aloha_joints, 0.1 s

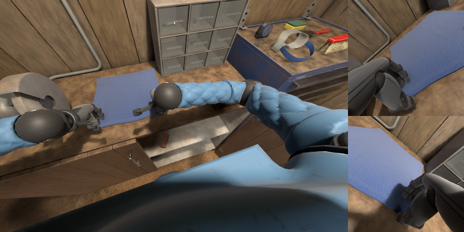R joints 66 24 -75 126 25 -106 83, 456 -51 867, 4 0 -100, 100 -1 4, 35, tips 17 21 124, 26 73 125, 6 73 125, -15 73 121. L joints 86 57 -95 136 35 -79 86, 458 200 867, 4 0 -100, -100 1 -4, 36, tips 17 -20 124, 26 -73 125, 6 -72 124, -15 -73 121. Torso joints 296. Camera 145 -21 1284, 51 -16 -84, -31 -95 0
[1.506, 0.994, -1.665, 2.380, 0.617, -1.378, 1.498, 0.37, 0.017, -0.020, 0.124, 0.026, -0.073, 0.125, 0.006, -0.072, 0.124, -0.015, -0.073, 0.121, 1.154, 0.424, -1.314, 2.194, 0.440, -1.842, 1.449, 0.37, 0.017, 0.021, 0.124, 0.026, 0.073, 0.125, 0.006, 0.073, 0.125, -0.015, 0.073, 0.121, 0.296]

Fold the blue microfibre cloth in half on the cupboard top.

[1.500, 0.993, -1.670, 2.376, 0.609, -1.375, 1.498, 0.25, 0.018, -0.032, 0.122, 0.025, -0.066, 0.123, 0.006, -0.069, 0.124, -0.014, -0.067, 0.121, 1.150, 0.427, -1.320, 2.192, 0.435, -1.840, 1.450, 0.24, 0.018, 0.033, 0.121, 0.025, 0.067, 0.124, 0.006, 0.069, 0.124, -0.014, 0.067, 0.121, 0.295]
